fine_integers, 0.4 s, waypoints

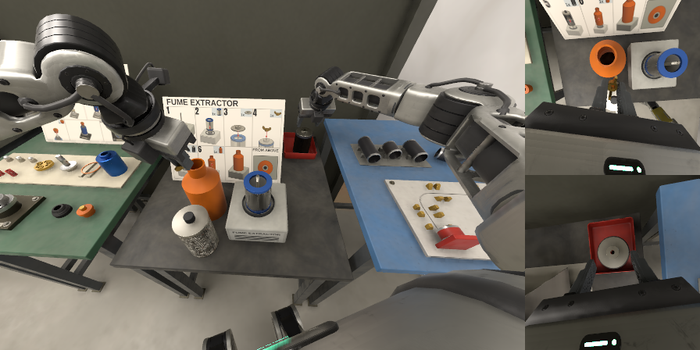R 651 -377 159, 47 -12 -88, -25 -97 0, 62. L 425 56 270, 31 -14 -94, -60 -79 -9, 17. Base. Head -17 47. Camera 116 -24 517, 66 -20 -73, -30 -95 0
65084,-37745,15885,29637,-3761,7596,6168,42515,5626,27003,28992,-10019,5387,1683,0,0,0,-3032,8143

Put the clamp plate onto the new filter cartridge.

66952,-38127,12406,29640,-3760,7600,6168,42510,5627,27012,28992,-10020,5388,1,0,-1,-3,-3029,8139
